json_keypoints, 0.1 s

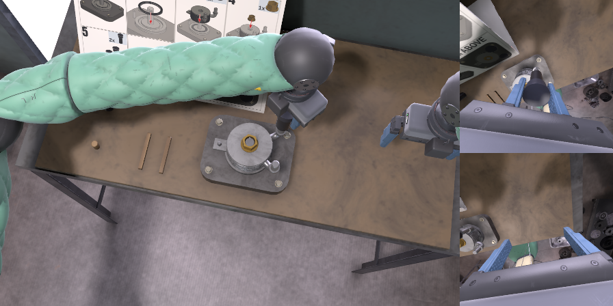R 575 -537 224, 0 0 -100, -22 -98 0, 106. L 651 -311 201, 0 0 -100, -78 -63 0, 42. Camera 319 -196 1047, 29 -1 -96, -2 -100 1
{"right": {"points": [575.2, -536.1, 344.5, 588.6, -475.1, 224.2, 561.2, -598.0, 224.7]}, "left": {"points": [651.0, -311.2, 320.9, 626.7, -330.9, 201.0, 675.0, -291.9, 200.8]}}

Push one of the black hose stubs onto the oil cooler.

{"right": {"points": [575.1, -536.3, 344.4, 588.5, -475.2, 224.2, 561.2, -598.1, 224.7]}, "left": {"points": [651.2, -311.1, 317.3, 630.6, -327.9, 197.4, 671.5, -294.9, 197.2]}}
